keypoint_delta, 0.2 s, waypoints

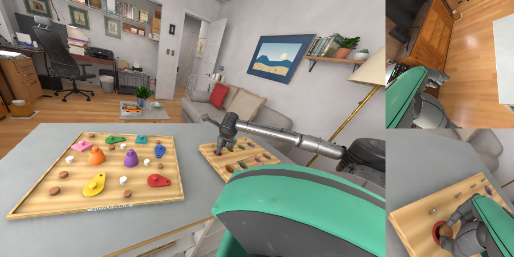R 213 365 501, 0 100 0, 55 0 84, 8, tips 15 31 124, 15 63 125, 7 45 63, -10 43 56, -22 42 51. L -391 29 -84, 0 100 0, 81 0 -58, 96, tips 15 12 123, 21 -106 124, 4 -106 125, -13 -107 122, -28 -104 102. Base. Head -55 20. Camera 414, 10 47 87, 98 -21 0

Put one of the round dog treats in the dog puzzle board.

R500500500502499504497499496t501500500i500499500m500500500r500500500l500500500 L500500500 B500500500
